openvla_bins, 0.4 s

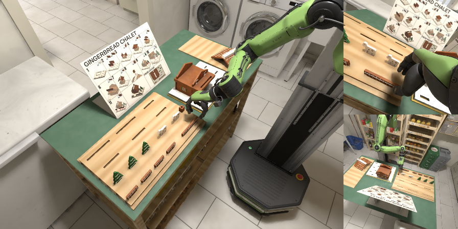R 107 -5 965, -10 72 69, -79 -47 38, 40, tips 15 19 124, 24 74 125, 6 74 125, -10 40 66. Base. Camera 836, -1 -62 -78

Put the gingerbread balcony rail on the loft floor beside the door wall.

128 129 130 128 128 128 106 128 128 128 128 128 128 128 128 128 128 128 128 128 128 128
